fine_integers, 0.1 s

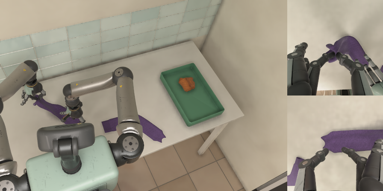R 490 -98 859, -1 -1 -100, 84 54 -2, 33, tips 0 -26 145, 23 101 130, 0 25 147, -23 102 129. L 652 76 951, 0 0 -100, -15 -99 -1, 0, tips 0 10 145, 23 -78 145, 0 -7 147, -23 -83 143. Base. Camera -300 -5 2364, 46 -30 -84, -39 -91 11
48993,-9800,85892,-14985,-27546,258,3313,0,-2626,14480,2303,10135,13032,0,2457,14698,-2303,10237,12930,65202,7589,95097,-31285,2295,-69,0,0,1009,14504,2303,-7830,14485,0,-683,14685,-2303,-8347,14341,0,0,0

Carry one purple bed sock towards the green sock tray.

49002,-9795,85508,-14860,-27602,261,3255,0,-2590,14482,2303,10302,12949,0,2431,14702,-2303,10308,12884,65216,7598,95062,-31288,2296,-68,0,0,-1771,12737,2303,-7792,14502,0,3531,11530,-2303,-8831,13979,-3,4,3
